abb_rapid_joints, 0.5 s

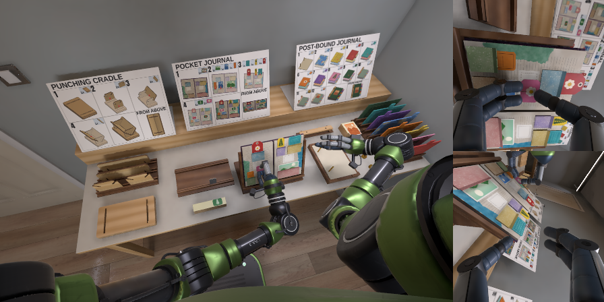R joints 56 21 78 50 -108 -124, 471 -458 1048, 37 93 -7, -33 21 92, 50, tips 0 -34 145, 12 33 147, -12 33 146. L joints -73 17 60 -108 -80 -74, 449 -221 959, 90 5 -43, 43 1 90, 15, tips 0 16 129, 12 -16 130, -12 -16 130. Torso joints 712. Base. Camera 100 -16 1704, 52 -9 -85, -18 -98 0
T_ROB_R: MoveAbsJ [56.5,20.9,77.8,50.2,-107.6,-123.9], vmax, fine, tool0;
T_ROB_R: g_MoveTo 50.0;
T_ROB_R: Set_thumb [0.0,-34.3,145.4];
T_ROB_R: Set_index [11.5,32.7,146.7];
T_ROB_R: Set_middle [-11.5,32.9,146.4];
T_ROB_L: MoveAbsJ [-73.2,17.2,59.5,-107.8,-80.2,-73.7], vmax, fine, tool0;
T_ROB_L: g_MoveTo 15.3;
T_ROB_L: Set_thumb [0.0,16.3,128.8];
T_ROB_L: Set_index [11.5,-16.3,130.2];
T_ROB_L: Set_middle [-11.5,-15.8,130.1];
Set_torso [712.2];
Set_base [0.0,0.0,0.0];

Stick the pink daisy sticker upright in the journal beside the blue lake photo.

T_ROB_R: g_MoveTo 50.5;
T_ROB_R: Set_thumb [0.0,-34.5,145.4];
T_ROB_R: Set_index [11.5,33.0,146.7];
T_ROB_R: Set_middle [-11.5,33.2,146.4];
T_ROB_L: MoveAbsJ [-71.7,18.2,56.8,-108.4,-79.8,-71.9], vmax, fine, tool0;
T_ROB_L: g_MoveTo 13.6;
T_ROB_L: Set_thumb [0.0,16.1,128.3];
T_ROB_L: Set_index [11.5,-15.7,130.1];
T_ROB_L: Set_middle [-11.5,-14.8,129.8];
Set_base [0.2,-0.2,0.0];
